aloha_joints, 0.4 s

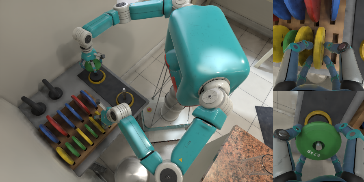R joints 76 27 -54 68 73 -99 33, 557 -119 877, -1 2 -100, 95 30 0, 86, tips 0 -51 123, 51 0 123, 0 49 123, -49 0 123. L joints 51 57 -52 116 -127 70 -24, 507 202 840, 47 -23 -85, -6 -97 23, 35, tips 0 24 124, 24 0 123, 0 -24 123, -24 0 124. Torso joints 379. Base. Camera 382 499 1670, -7 -47 -88, -99 11 2
[0.898, 0.993, -0.902, 2.019, -2.210, 1.217, -0.415, 0.28, 0.000, 0.024, 0.124, 0.024, 0.000, 0.123, 0.000, -0.024, 0.123, -0.024, 0.000, 0.124, 1.334, 0.479, -0.935, 1.187, 1.278, -1.732, 0.581, 0.68, 0.000, -0.051, 0.123, 0.051, 0.000, 0.123, 0.000, 0.049, 0.123, -0.049, 0.000, 0.123, 0.379, 0.000, 0.000, 0.000]

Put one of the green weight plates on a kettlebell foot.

[0.891, 0.980, -0.911, 2.005, -2.228, 1.207, -0.416, 0.27, 0.000, 0.024, 0.124, 0.025, 0.000, 0.123, 0.000, -0.024, 0.123, -0.024, 0.000, 0.124, 1.287, 0.460, -0.955, 1.171, 1.242, -1.680, 0.567, 0.56, 0.000, -0.022, 0.118, 0.010, 0.000, 0.112, 0.000, 0.008, 0.111, -0.008, 0.000, 0.111, 0.379, 0.000, 0.000, 0.000]
